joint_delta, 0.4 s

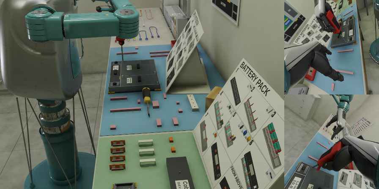R joints 96 -2 -81 103 70 -61 28, 346 193 189, 1 9 -100, 17 98 9, 35, tips 16 13 124, 21 63 125, 4 64 125. L joints 123 112 -102 132 109 -70 -32, 322 369 169, 0 0 -100, -63 78 0, 61, tips 15 6 124, 15 -96 127, 6 -43 74. Torso joints 248. Base. Camera 402 -1372 624, 2 89 -45, 100 -4 -5

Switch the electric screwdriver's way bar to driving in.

R497500493501490501501485t502544486i499472487m501485493 L500499500499500500500501i500496499m500500500 B500500500
